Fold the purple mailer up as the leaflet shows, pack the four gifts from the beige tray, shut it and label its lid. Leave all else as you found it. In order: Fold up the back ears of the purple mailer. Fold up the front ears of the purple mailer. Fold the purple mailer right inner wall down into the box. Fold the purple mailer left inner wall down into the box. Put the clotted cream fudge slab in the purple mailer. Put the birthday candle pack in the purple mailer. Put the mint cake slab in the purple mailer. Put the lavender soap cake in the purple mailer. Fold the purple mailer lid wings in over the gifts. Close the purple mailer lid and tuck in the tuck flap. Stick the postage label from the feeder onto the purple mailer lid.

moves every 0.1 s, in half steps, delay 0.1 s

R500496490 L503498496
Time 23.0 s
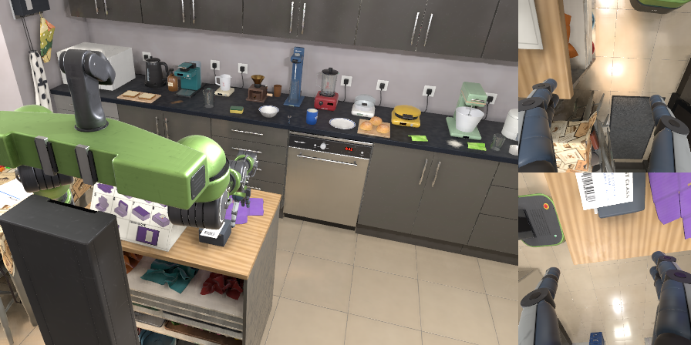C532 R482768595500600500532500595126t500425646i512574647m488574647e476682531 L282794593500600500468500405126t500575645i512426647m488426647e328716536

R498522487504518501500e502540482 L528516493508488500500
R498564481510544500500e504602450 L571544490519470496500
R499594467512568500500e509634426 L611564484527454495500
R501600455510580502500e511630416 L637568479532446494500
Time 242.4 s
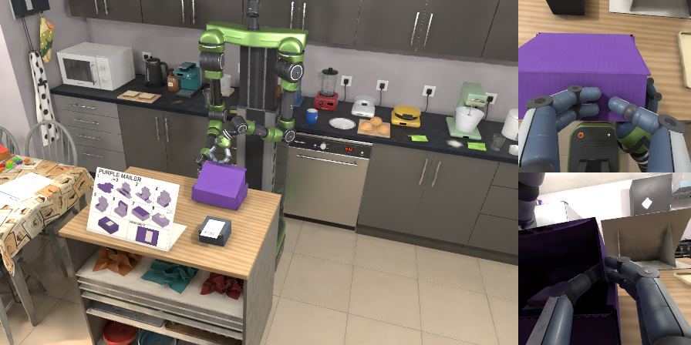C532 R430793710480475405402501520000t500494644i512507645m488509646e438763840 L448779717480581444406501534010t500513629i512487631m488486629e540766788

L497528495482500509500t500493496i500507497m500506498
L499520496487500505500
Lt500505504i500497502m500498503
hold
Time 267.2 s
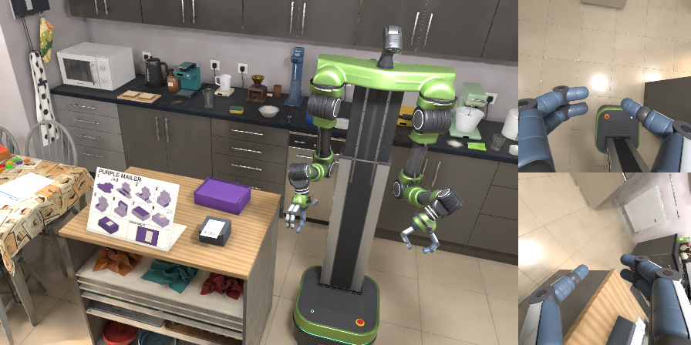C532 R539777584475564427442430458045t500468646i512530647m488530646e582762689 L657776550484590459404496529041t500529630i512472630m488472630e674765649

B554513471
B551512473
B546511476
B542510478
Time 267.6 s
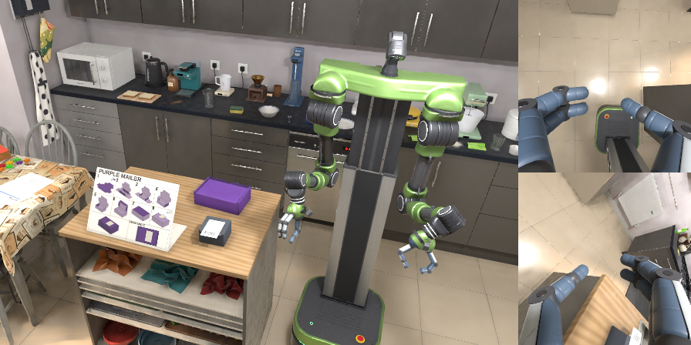C532 R530777568468564430439430463045t500468646i512530647m488530646e583762668 L645776524481590461407496537041t500529630i512472630m488472630e671765620

B537509481
B532508483
B526507486
B521506489
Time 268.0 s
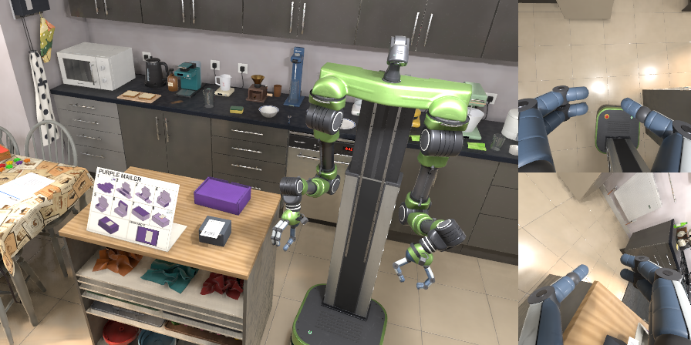C532 R524777557464564432437430467045t500468646i512530647m488530646e582762654 L636776507478590462409496542041t500529630i512472630m488472630e667765600

B515504492
B509502495
hold
hold
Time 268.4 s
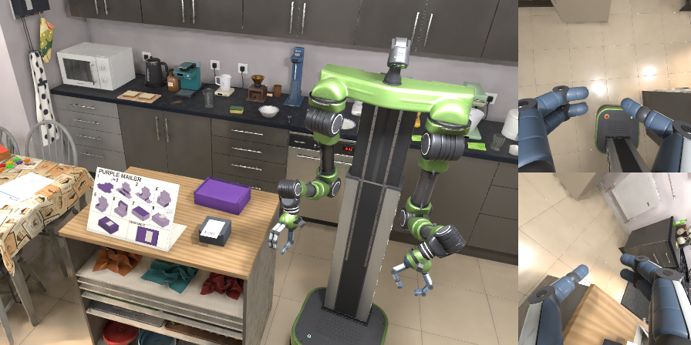C532 R522777554463564433436430468045t500468646i512530647m488530646e581762648 L633776501478590463410496544041t500529630i512472630m488472630e665765592

hold
hold
hold
R496500499500504500500t500502500i500499500
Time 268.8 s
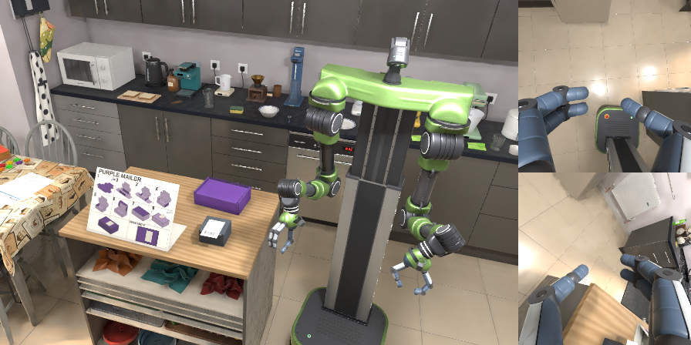C532 R522776554463564432436430469045t500468646i512530647m488530646e581762648 L633776502478590462410496544041t500529630i512472630m488472630e665765592

R474502507504526503500t500506500i500495500m500496501
R450502514507552506500
R430502523509572508500t500506500i500495500m500495500
R419502526509580508500t500504499m500497499
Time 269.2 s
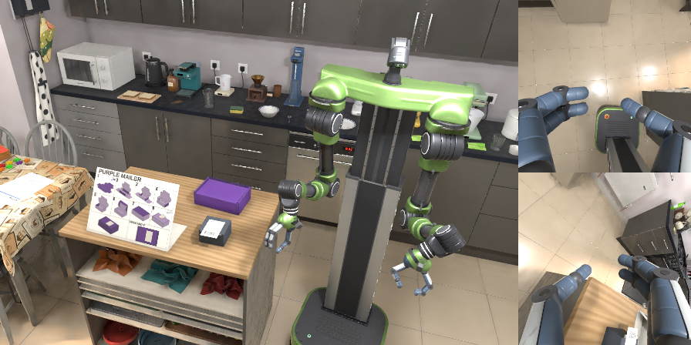C532 R516777555451565442433429478036t500473646i512527647m488527647e580762648 L633776501478590462410496544041t500529630i512472630m488472630e665765592

R413504527508584510500t500512496i500491497m500491497
R410506529508584510500t500504499i500497499m500497499
R408506530506584509500t500509497i500493498m500493498
R408506532504584509500t500495502i500502502m500502502
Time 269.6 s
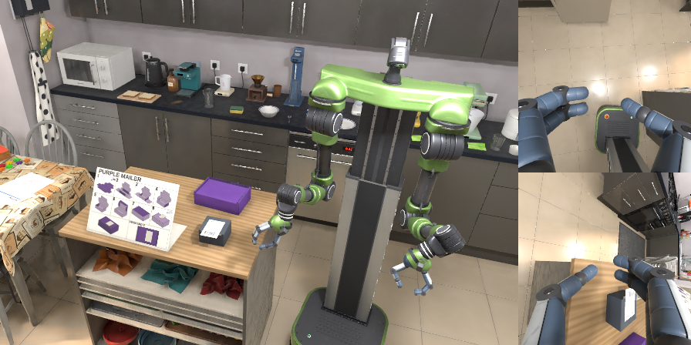C532 R501778561427564475433426508022t500481644i512521645m488521645e575764642 L633776501478590462410496544041t500529630i512472630m488472630e665765592

R405508534504584509500
R405508536505584507500t500493502
R405508536507584507500i500502500
R405508536507584507500m500501500
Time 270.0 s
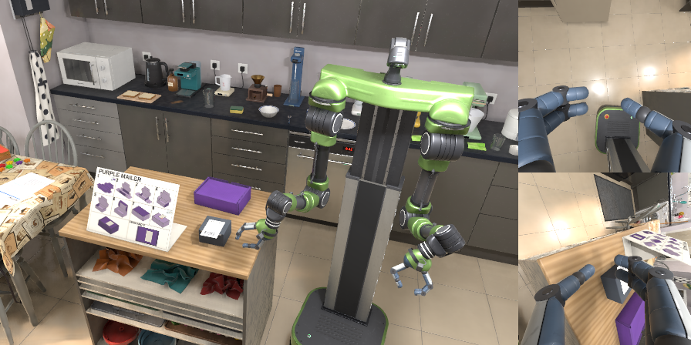C532 R484780567422561515447423535028t500477645i512522647m488522647e567766631 L633776501478590462410496544041t500529630i512472630m488472630e665765592

R403508533506584509500
R403506533506584509500
R401506533506584509500
R402506531506582509500
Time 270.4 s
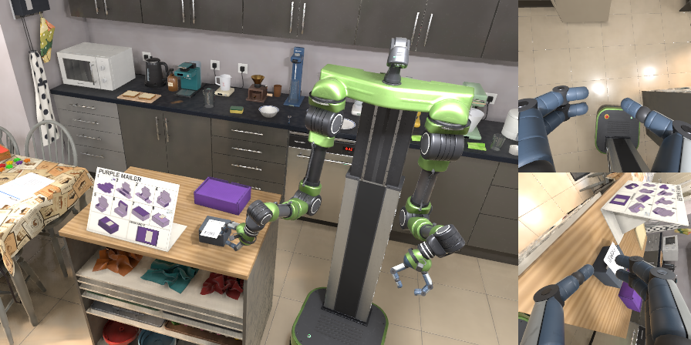C532 R468781573436556553473419552030t500476645i512523647m488523647e555765616 L633776501478590462410496544041t500529630i512472630m488472630e665765592

R399506533506582509500
R403504533507580507500
R419504528505566507500
R442502523503548505500
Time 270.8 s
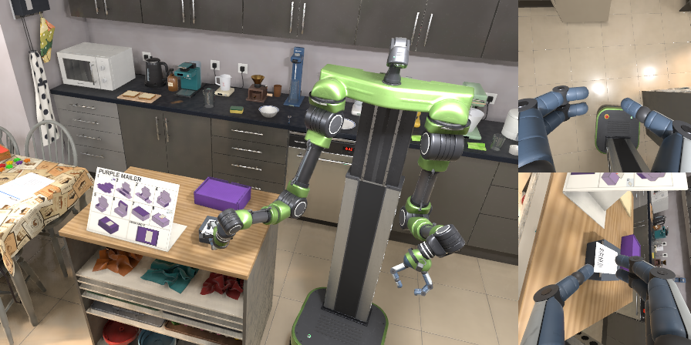C532 R452782579466550580504416554030t500476645i512523647m488523647e537758602 L633776501478590462410496544041t500529630i512472630m488472630e665765592

R469500514499526504500
R488498510500512502500
hold
hold
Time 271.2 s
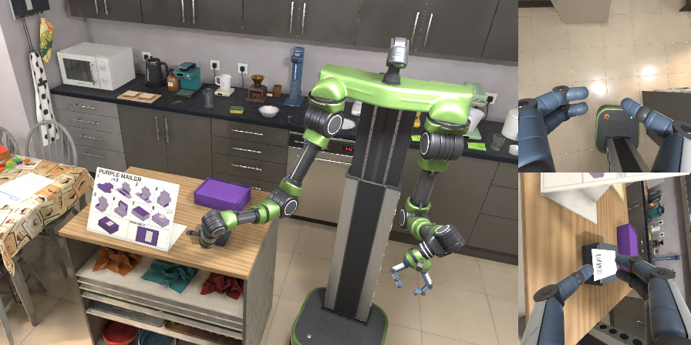C532 R446783581479549585514416552030t500476645i512523647m488523647e528753597 L632776502478590462410496544041t500529630i512472630m488472630e665765592

R502498500
hold
R502510502506500499500
R502530509519500496500
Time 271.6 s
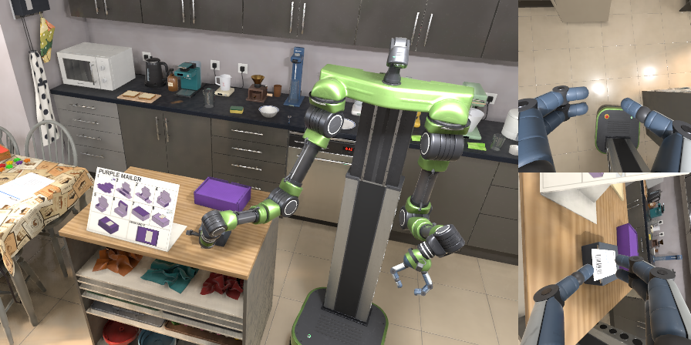C532 R446783581479549585514416552030t500476645i512523647m488523647e527753597 L633776501478590462410496544041t500529630i512472630m488472630e665765592

R503548513530500492500
R505558515537500489500
R504562519539500488500
R507562524541500490500
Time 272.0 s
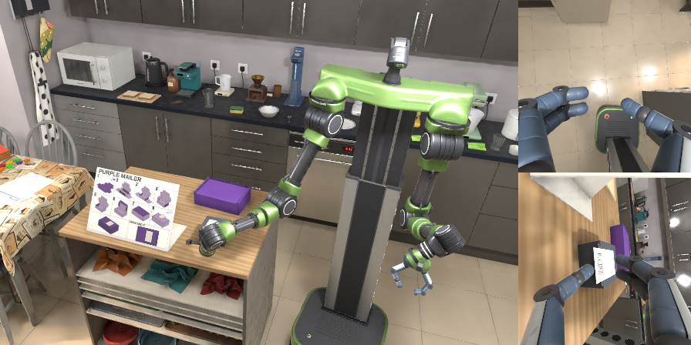C532 R447791583481534592510407537030t500476645i512523647m488523647e526751595 L633776501478590462410496544041t500529630i512472630m488472630e665765592

R511554537535500491500
R517540555524500493500
R518526561513498497500
R517514557
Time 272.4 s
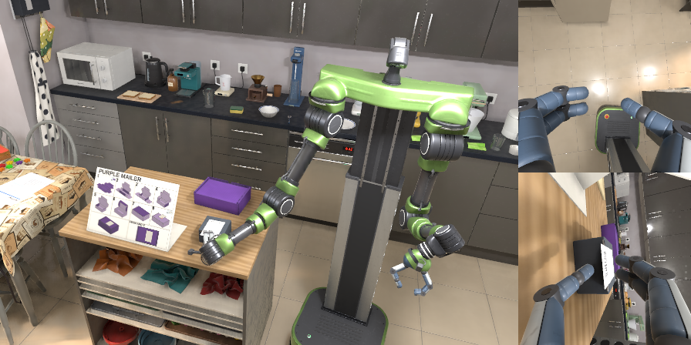C532 R448799590483517597505402518030t500476645i512523647m488523647e522748592 L632776501478590462410496544041t500529630i512472630m488472630e665765592

R513504537
R508500520
hold
hold
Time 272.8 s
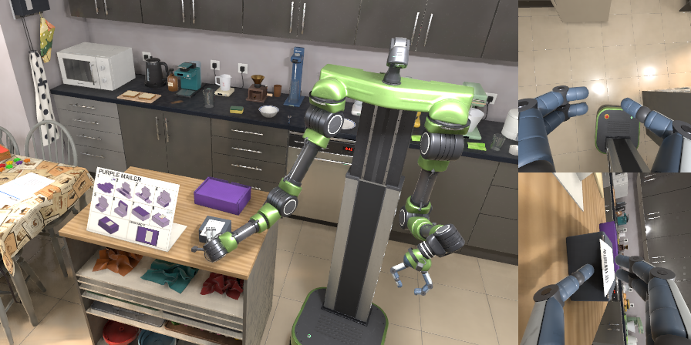C532 R450800596482516597505402517030t500476645i512523647m488523647e526752597 L633776502478590462410496544041t500529630i512472630m488472630e665765592

hold
hold
hold
hold
hold
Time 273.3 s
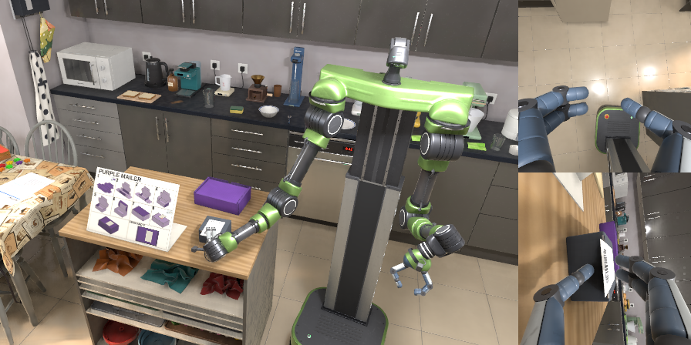C532 R450800596482516597505402517030t500476645i512523647m488523647e526752597 L632776501478590462410496544041t500529630i512472630m488472630e665765592

R504498503
hold
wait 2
Rt500504500i500496500m500495500
Rt500505500i500495500m500494500
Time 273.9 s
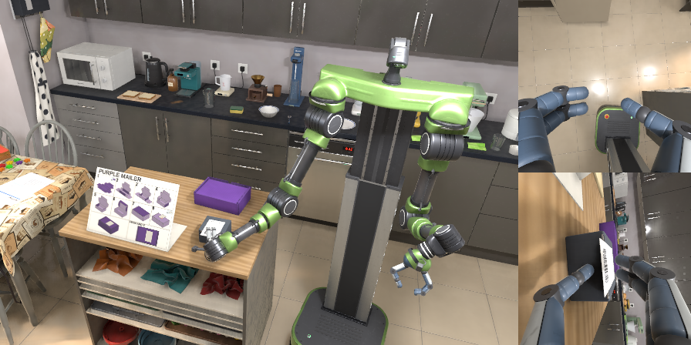C532 R450800596482516597505402517030t500476645i512523647m488523647e527752597 L633776501478590462410496544041t500529630i512472630m488472630e665765592

hold
Rt500505500i500495500m500494500
Rt500505500i500495500m500494500
Rt500505500i500495500m500494500
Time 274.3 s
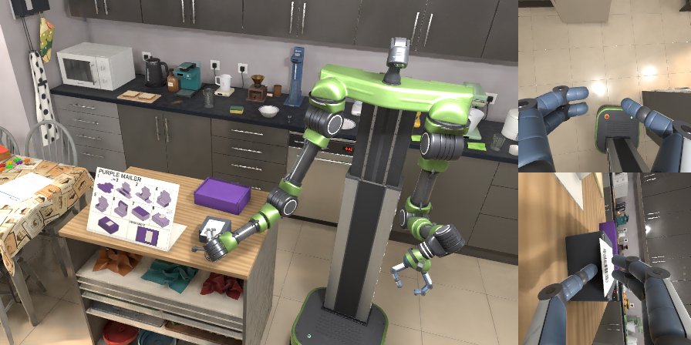C532 R450800596482516597505402517018t500482645i512517647m488516647e527752597 L633776501478590462410496544041t500529630i512472630m488472630e665765592

Rt500505500i500495500m500494500
Rt500505500i500495500m500494500
Rt500505500i500495500m500494499
Rt500505500i500495500m500494499
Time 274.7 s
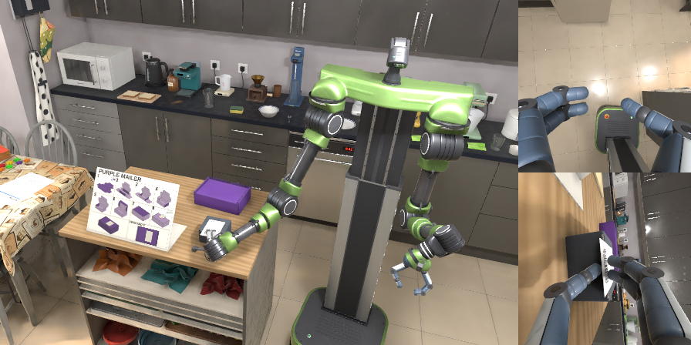C532 R450800596482516597505402517005t500488645i512512647m488510647e527752597 L633776501478590462410496544041t500529630i512472630m488472630e665765592

Rt500505500i500495500m500499499
Rt500505500i500495500
Rt500502499i500498499m500496499
Rt500506496i500496497m500491497
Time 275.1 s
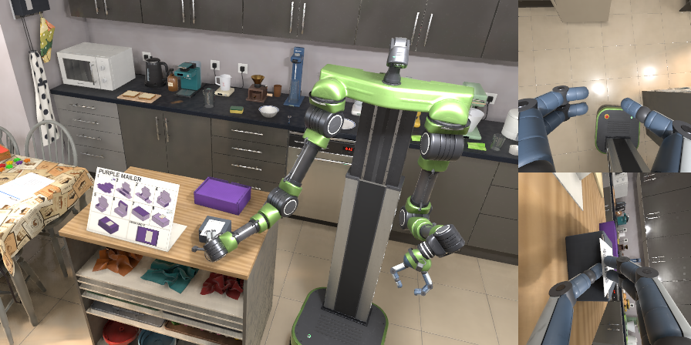C532 R450800596482516597505402517000t500492646i512507647m488509647e527752597 L633776501478590462410496544041t500529630i512472630m488472630e665765592

Rt500510494i500492495m500488495
Rt500511494
Rm500488495
Ri500493497
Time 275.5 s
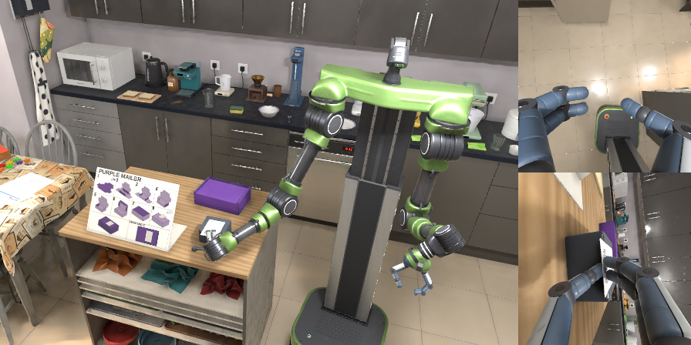C532 R450800597482516597505402517000t500493644i512506645m488507647e527752597 L633776502478590462410496544041t500529630i512472630m488472630e665765592

hold
R502488500
R504466503
R503446505
R503434505498500500500
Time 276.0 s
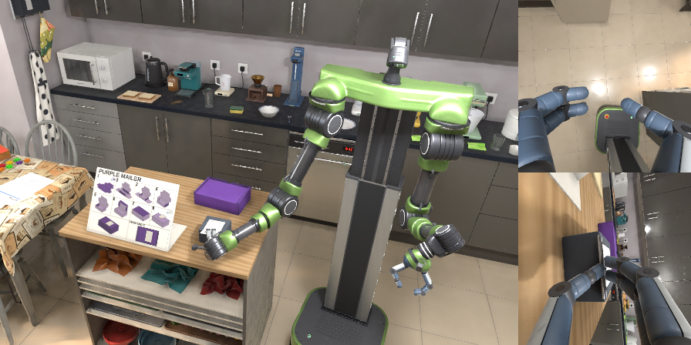C532 R450798597482516597505402517000t500493644i512506646m488506646e527753598 L632776501478590462410496544041t500529630i512472630m488472630e665765592

R502430500496502501500
R500430498493502503500
R499430494491498506500
R500430492488494510500
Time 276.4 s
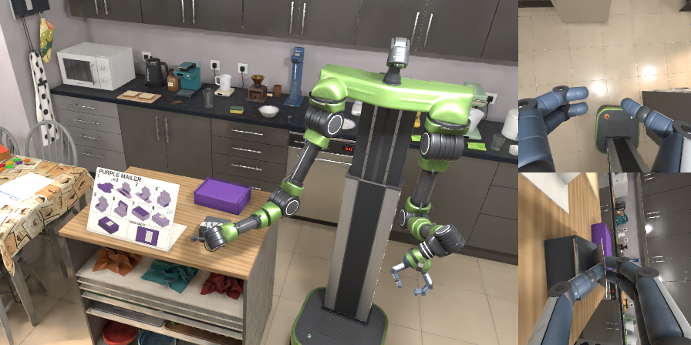C532 R450786597482519597505402520000t500494644i512506646m488506646e529754599 L633776501478590462410496544041t500529630i512472630m488472630e665765592

R514438472490478510500
R540452445497456504500
R568464418504436499500
R587466403507424495500
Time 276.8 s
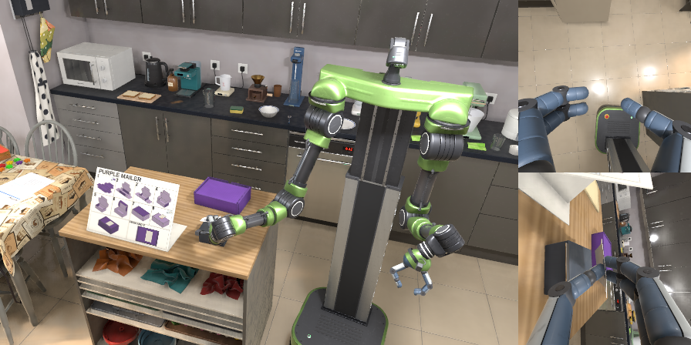C532 R453777590466523591505404526000t500494644i512506646m488506646e534757601 L632776502478590462410496544041t500529630i512472630m488472630e665765592

R600466400506418493500
R605468403502416490500
R609472406500416488500
R609476408499416485500
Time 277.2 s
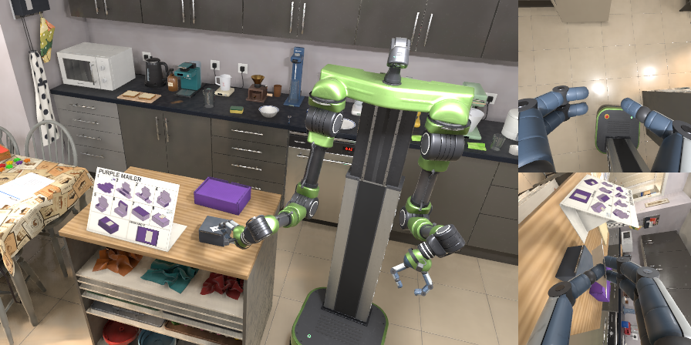C532 R468772573429524566489403523000t500494644i512506646m488506646e551763608 L633776501478590462410496544041t500529630i512472630m488472630e665765592

R610482408499416484500
R610486408500416480500
R610492408500416478500
R611496406500416478500
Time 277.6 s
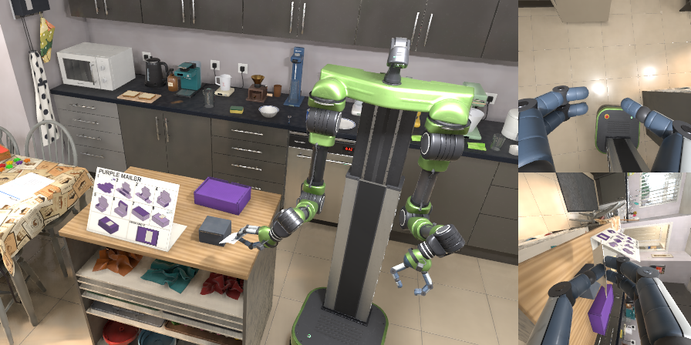C532 R486769556409532525470405513000t500494644i512506646m488506646e561765618 L633776501478590462410496544041t500529630i512472630m488472630e665765592

R611500406500416478500
R611502406500414480500
R609502404497414483500
R609502404495414485500
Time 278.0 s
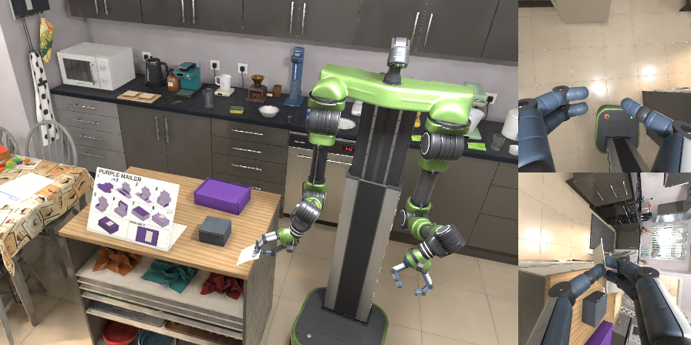C532 R505769539412543480457410494000t500494644i512506646m488506646e564766624 L633776501478590462410496544041t500529630i512472630m488472630e665765592

R610502402492412488500
R610504400492412490500
R609504398489412494500
R609506396487412495500
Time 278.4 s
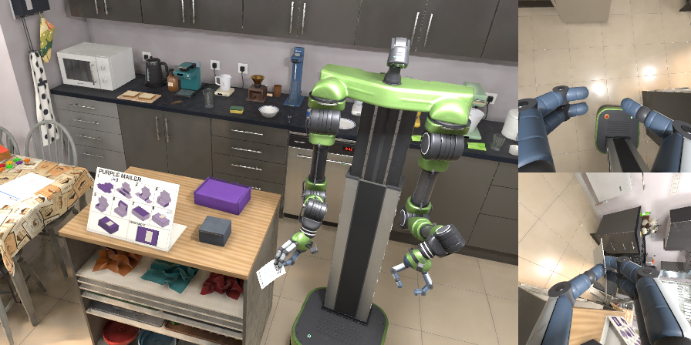C532 R524769521436547440459412475000t500494644i512506646m488506646e565766627 L633776501478590462410496544041t500529630i512472630m488472630e665765592

R607508395484412497500
R605510393484412501500t500509496i500492497
R602514390481414502500
R600518388481414502500
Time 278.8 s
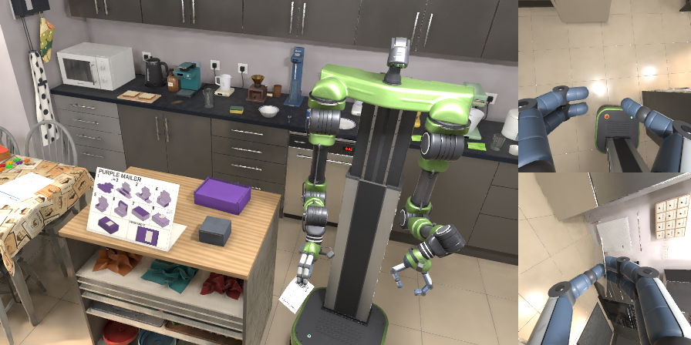C532 R543771503474541413474410465000t500494644i512506646m488506646e564766625 L633776501478590462410496544041t500529630i512472630m488472630e665765592

R598522387481414502500
R596524387481414502500
R594524389482414500500
R594520390482412498500
